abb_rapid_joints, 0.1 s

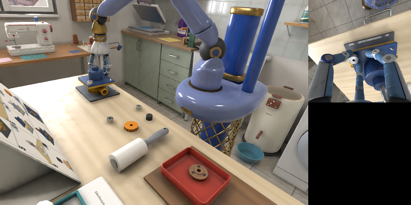R joints 42 35 -9 90 6 55 -97, 398 -381 85, 0 0 -100, 72 69 0, 36, tips 0 -27 147, 22 13 147, -22 12 146. Torso joints 559. Base. Camera 801 448 410, -60 -64 -48, -75 65 6
MoveAbsJ [41.9,35.4,-9.2,90.1,6.5,54.8,-96.9], vmax, fine, tool0;
g_MoveTo 36.1;
Set_thumb [0.0,-26.9,146.7];
Set_index [22.3,12.7,146.6];
Set_middle [-22.3,12.4,146.4];
Set_torso [558.8];
Set_base [0.0,0.0,0.0];

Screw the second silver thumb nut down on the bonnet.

MoveAbsJ [42.7,34.3,-9.2,92.1,6.5,54.0,-97.9], vmax, fine, tool0;
g_MoveTo 32.9;
Set_thumb [0.0,-22.0,145.4];
Set_index [22.7,12.8,146.7];
Set_middle [-22.5,12.6,146.5];
